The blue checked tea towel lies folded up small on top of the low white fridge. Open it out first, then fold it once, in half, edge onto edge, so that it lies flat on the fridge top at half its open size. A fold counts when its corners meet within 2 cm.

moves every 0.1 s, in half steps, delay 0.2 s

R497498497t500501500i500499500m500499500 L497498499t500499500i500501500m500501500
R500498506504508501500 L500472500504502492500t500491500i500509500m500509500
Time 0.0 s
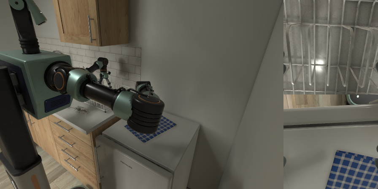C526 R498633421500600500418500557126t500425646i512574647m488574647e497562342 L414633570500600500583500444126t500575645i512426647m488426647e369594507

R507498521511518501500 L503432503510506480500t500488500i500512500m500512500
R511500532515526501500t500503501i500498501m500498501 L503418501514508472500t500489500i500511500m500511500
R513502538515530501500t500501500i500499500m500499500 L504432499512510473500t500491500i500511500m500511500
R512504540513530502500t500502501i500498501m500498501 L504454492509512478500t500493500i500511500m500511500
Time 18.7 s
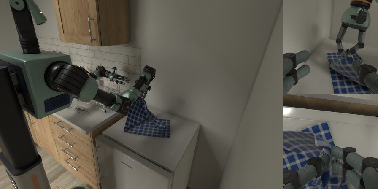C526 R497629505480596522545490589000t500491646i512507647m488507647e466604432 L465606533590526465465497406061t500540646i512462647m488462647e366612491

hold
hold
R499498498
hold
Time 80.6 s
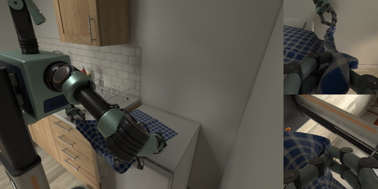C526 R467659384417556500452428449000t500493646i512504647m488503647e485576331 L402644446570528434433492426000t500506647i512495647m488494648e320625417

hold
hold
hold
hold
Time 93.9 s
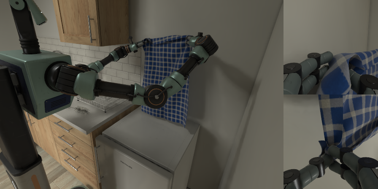C526 R569518475506494600400501507000t500494645i512504648m488504647e507569387 L509527542592462503501494400000t500506647i512495647m488494648e395574493

R514486540 L501484534496478499500
R502492512 L495494510498490501500
hold
hold
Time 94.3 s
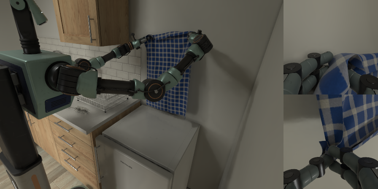C526 R574514486514487598401498514000t500494645i512504648m488504647e506567399 L512522552590461520518491402000t500506647i512495647m488494648e396565494

hold
hold
hold
hold
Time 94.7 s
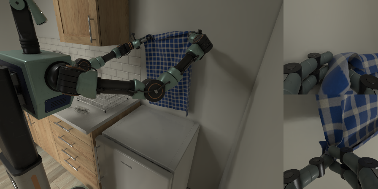C526 R574514485515486598401498514000t500494645i512504648m488504647e506567400 L512522551590462521519491402000t500506647i512495647m488494648e397565494

R496498495
hold
L490498497
hold
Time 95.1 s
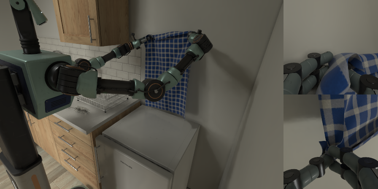C526 R574514486515487598401498515000t500494645i512504648m488504647e506567400 L512522552590462521519491402000t500506647i512495647m488494648e397565494

hold
hold
hold
hold
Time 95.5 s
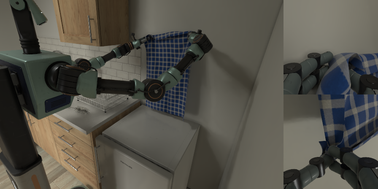C526 R574514486515487598401498515000t500494645i512504648m488504647e506567400 L512522552590462521519491402000t500506647i512495647m488494648e397565494

hold
hold
hold
hold
